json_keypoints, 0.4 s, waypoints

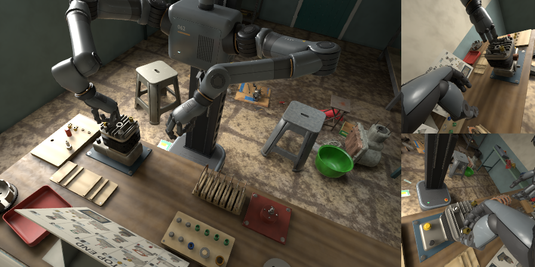R 567 -141 200, 14 -17 -98, -58 79 -22, 22, tips 17 28 124, 25 65 125, 6 66 125, -13 40 66. L 505 144 243, 0 0 -100, -83 56 0, 47, tips 17 -15 124, 26 -78 125, 6 -78 125, -13 -40 66. Base. Camera 1014 399 832, -65 -24 -72, -43 90 9
{"right": {"points": [550.4, -120.6, 317.1, 578.7, -157.3, 204.5, 554.7, -124.4, 195.5], "thumb": [16.8, 27.5, 123.7], "index": [25.2, 65.4, 124.5], "middle": [5.6, 66.0, 124.9], "ring": [-13.1, 39.9, 66.4]}, "left": {"points": [505.3, 144.0, 362.8, 477.3, 162.9, 242.9, 532.8, 125.0, 242.7], "thumb": [16.5, -14.7, 123.6], "index": [26.4, -78.5, 124.9], "middle": [5.6, -78.4, 124.8], "ring": [-13.1, -40.1, 66.2]}, "base": [0.0, 0.0, 0.000]}

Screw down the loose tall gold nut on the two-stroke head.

{"right": {"points": [541.8, -142.7, 317.2, 587.8, -142.2, 204.4, 547.4, -143.1, 195.5], "thumb": [17.0, 27.2, 123.7], "index": [25.4, 65.6, 124.5], "ring": [-13.4, 39.9, 65.7]}, "left": {"points": [504.8, 145.3, 363.5, 476.3, 164.5, 243.6, 532.7, 125.9, 243.4], "thumb": [17.2, -13.9, 123.6], "index": [26.3, -79.2, 125.0], "middle": [5.6, -78.7, 124.8], "ring": [-13.4, -40.0, 65.5]}}
